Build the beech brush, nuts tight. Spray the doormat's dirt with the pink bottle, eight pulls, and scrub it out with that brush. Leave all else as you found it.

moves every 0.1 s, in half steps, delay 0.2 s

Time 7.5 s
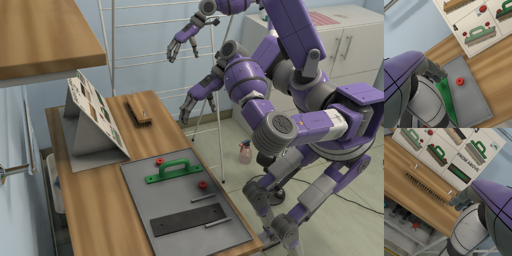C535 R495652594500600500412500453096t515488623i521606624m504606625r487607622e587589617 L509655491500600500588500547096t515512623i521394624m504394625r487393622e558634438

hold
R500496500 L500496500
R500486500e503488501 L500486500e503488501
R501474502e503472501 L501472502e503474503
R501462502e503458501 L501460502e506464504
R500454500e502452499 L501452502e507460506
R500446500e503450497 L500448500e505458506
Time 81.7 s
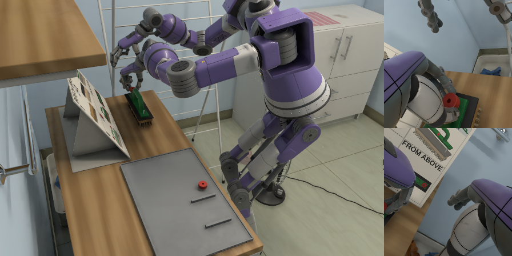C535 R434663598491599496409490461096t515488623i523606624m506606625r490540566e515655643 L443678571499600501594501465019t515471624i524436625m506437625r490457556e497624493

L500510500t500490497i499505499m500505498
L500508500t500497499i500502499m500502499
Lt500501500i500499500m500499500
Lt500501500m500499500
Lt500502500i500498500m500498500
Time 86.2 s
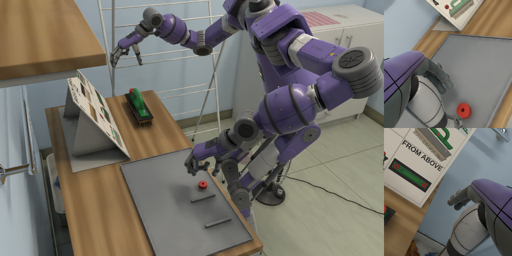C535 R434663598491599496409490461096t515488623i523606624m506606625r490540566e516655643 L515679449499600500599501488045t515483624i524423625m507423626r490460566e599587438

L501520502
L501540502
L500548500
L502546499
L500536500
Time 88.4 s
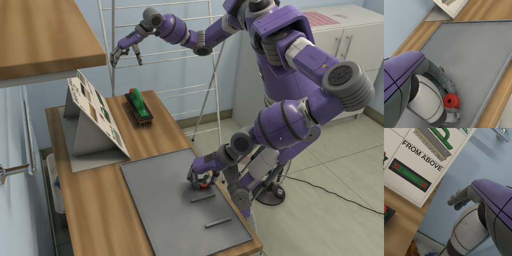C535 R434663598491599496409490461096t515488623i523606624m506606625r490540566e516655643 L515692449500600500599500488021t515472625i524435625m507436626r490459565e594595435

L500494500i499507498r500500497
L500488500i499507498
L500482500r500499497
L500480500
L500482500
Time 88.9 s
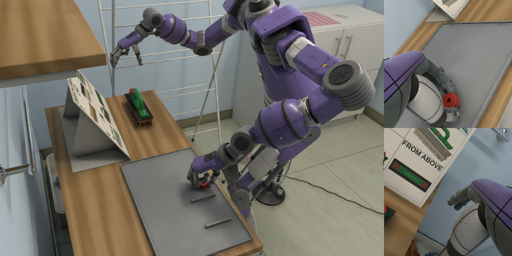C535 R434663598491599496409490461096t515488623i523606624m506606625r490540566e516655643 L515691449500600500599500488019t516470624i524436625m506437625r490459560e595594435

L500484500r500499498
hold
hold
L500500500r500499499
hold
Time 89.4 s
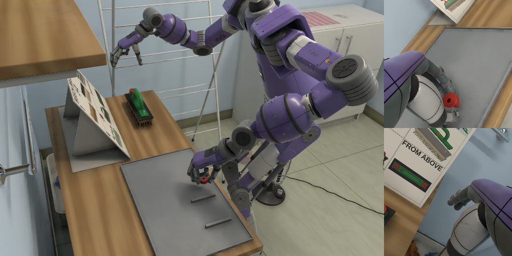C535 R434663598490599496409490461096t515488623i523606624m506606625r490540566e516655643 L515687449500600500599500488019t516470624i524436625m506437625r490458557e596592436

R501500497500498500500t500503501i501494501m500497500 L496492502
R506504480498486496500t500508501i501489501m500492500 L482460504e506492504
R513506461496472491500t500512501i500486501m500488500 L465430514500496500500
R515508451497466488500t500511500i500488500m500488500 L445432539502488499500
R514508449497464488500t500511500i500488500m500488500 L434456562501480497500
R515508447497464488500t500513500i500489500m500488500 L425476577500474500500
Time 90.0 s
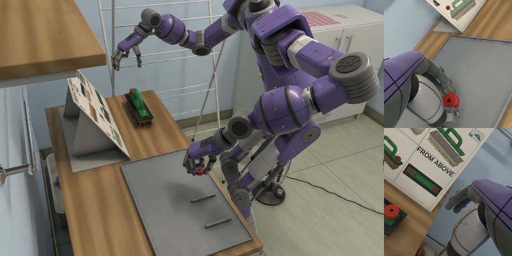C535 R436664592496600494416493447079t515499624i524591626m506595625r490540566e513654642 L509676453500600500600500492019t516470624i524436625m506437625r490457556e596591436

R516508449495466489500t500514500i500488500m500488500 L424486579498472501500
R515508451495466489500t500512500i500489500m500488500 L428490582499472503500
R514508449495466489500t500511500i500495500m500489500 L430490586501470502500
R511508453496468491500t500503500i500496500m500495500 L431492589500470500500t499487497
R510508460497472493500t500502500m500496500 L436492589500470500500e354548519
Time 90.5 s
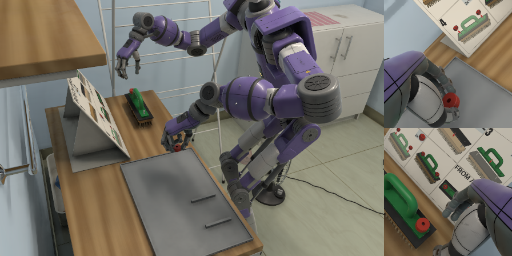C535 R440666579508599491434498425046t515516624i524575626m506578625r490540566e508653637 L492672471500600500599500514019t516470624i524436625m506437625r490457556e578602431

R507504472497480495500t500499500m500499500 L440494594500468500500e348544538
R506502484498488496500t500506499i500496499m500496499r500500499 L443496597498468501500e349542555
Rt500502500i500500499m500499500r500500501 L450498601498468501500e355544572
R501500497t500504500i500498500m500498500r500500499 L453500603500466500500e364540587
Rt500499500i500502500m500501500r500500501 L459502601500466500500e380536598
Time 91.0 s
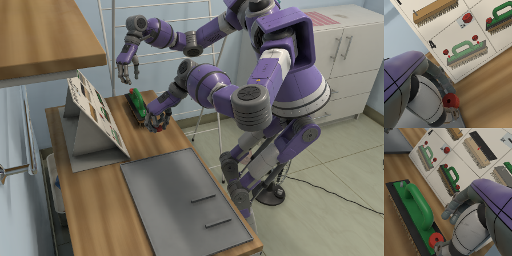C535 R443668572515599491450500414035t515521624i524571625m506572625r490540566e503652631 L475670495500600500591500541019t514471624i524436625m506437625r490457556e540614438

Rm500501500 L459502603500466500500e392532610
Ri500501500 L463504605500466500500e402518616
L467504604500468500500e413490617
L470516587498474501500e431476603
L474526563500480500500e455476578
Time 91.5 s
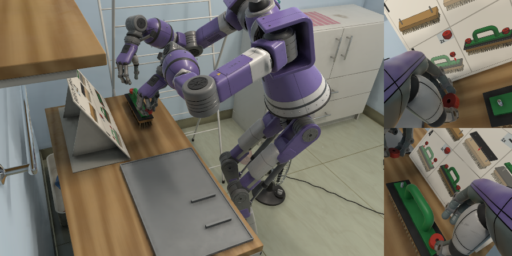C535 R443668571515599491449500414036t515521624i524572625m506572625r490540567e503652631 L464671525500600500572500569019t514471624i524436625m506437625r490457556e505622470

R500502500 L485526538500486500500e473486552
L491514524t502486496m501507498e486490531
L498506510500498500500e494496511
Le498498501
L500500500
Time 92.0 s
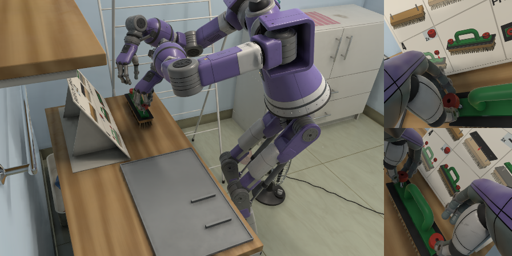C535 R443668571515599491449500414036t515521624i524572625m506572625r490540567e503652631 L460676535499600500564501577019t515471624i524436625m506437626r490457556e498618483

hold
hold
L498502501497500499500
L496504500495500498500e494488511
L496508502e492482512
L496508502e494484507
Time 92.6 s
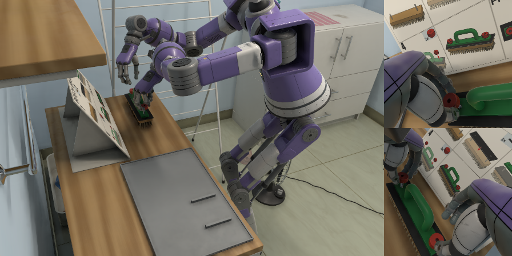C535 R443668571515599491449500414036t515521624i524572625m506572625r490540567e503652631 L460676535500600499564501577019t515471624i524436625m507437626r490457556e498618484

L500508500e495486504
L500506500e497488503
L500508500e497490503
L500510500e497492503
Le498496501
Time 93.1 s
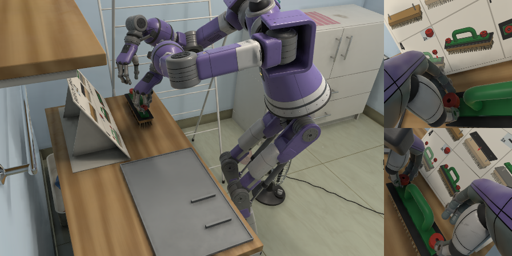C535 R443668571515599491449500414036t515521624i524572625m506572625r490540567e503652631 L459677535500600497564502577019t515471624i524436625m507437626r490457556e496614486

hold
hold
hold
L502502499
L502496499
L501494497
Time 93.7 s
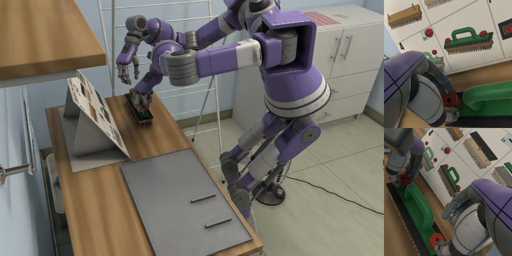C535 R443668571515599491449500414036t515521624i524572625m506572625r490540567e503652631 L459678535500600497564502577019t515471624i524436625m507437625r490457556e496612486

L501496497
hold
hold
L502500499
L501502497
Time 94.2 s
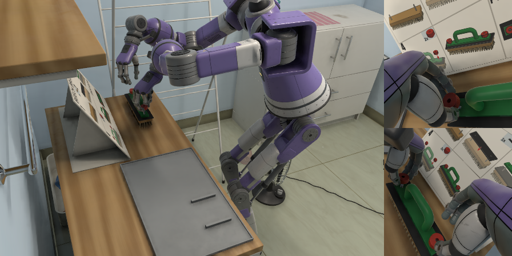C535 R443668571515599491449500414036t515521624i524572625m506572625r490540567e503652631 L459677535500600497564502577019t515471624i524436625m507437626r490457556e496612485

L501504497
L502506499
L500506500
L500506500
L500508500
L500506500
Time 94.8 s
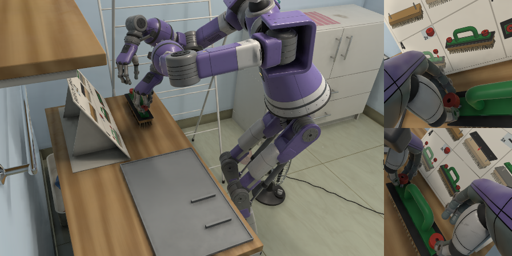C535 R443668572515599491449500414036t515521624i524572625m506572625r490540567e503652631 L460678535500600497564502577019t515471624i524436625m507437626r490457556e496613485

hold
hold
R500518500 L500506500
R500538500 L500512500t501490497i499505499m499505498
R500548500 Lt500497499i500502499m500502499
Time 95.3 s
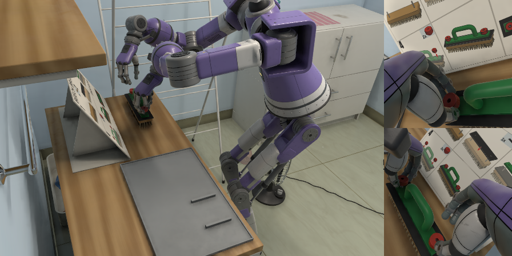C535 R443668571515599491449500414036t515521624i524572625m506572625r490540567e503652631 L460679535500600497564502577019t515471624i524436625m507437626r490457556e496613485

R499546498 L500504500500498500500t500501500i500499500m500499500
R501536497 L502500499503488505500t500501500
R502528499 L502500499506476508500t500502500i500498500m500498500
R500516500 L503502501507472510500t500502500i500498500m500497500
R498510501 L503502501508470512500t500505500i500494500m500493500r500501501e500510509
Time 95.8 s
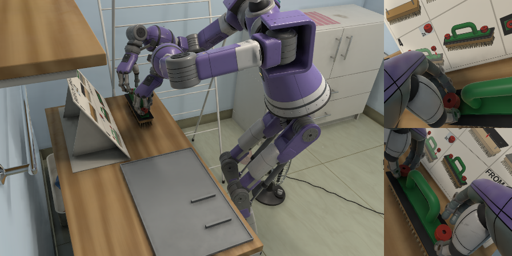C535 R443678571515598491449500414036t515521624i524572625m506572625r490540567e506655631 L460680535499600498561502579022t516472624i524435625m507436626r490457556e496614486

R498504501 L503502501508470512500t500505500i500493500m500492499r500501505
L503502501508470512500m500495499r500503507
L503502501506468513500i500499500r500502507
L503502501505472511500r500501505
L501500502503484507500
